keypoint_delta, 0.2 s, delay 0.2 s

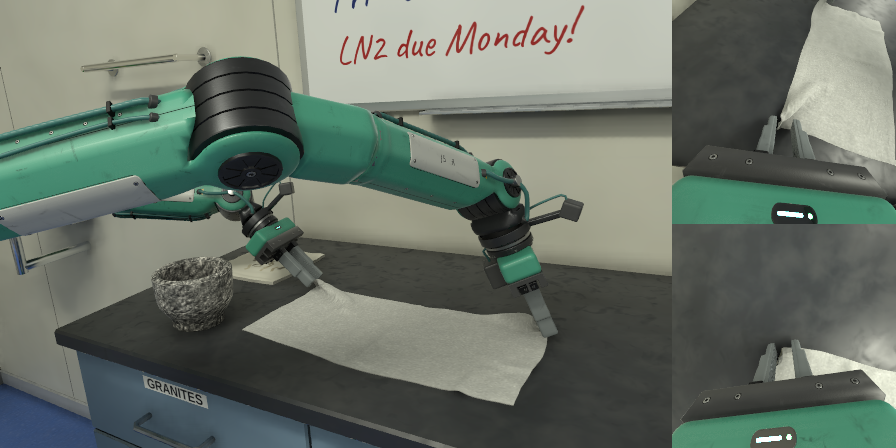R 268 354 712, 38 92 -7, -17 -1 -98, 22. L -73 353 963, 66 68 -32, -43 -1 -90, 22. Camera 1228, -2 26 97, 100 8 0

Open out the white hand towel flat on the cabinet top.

R497459502514500551485501444 L500462502479500456520501542
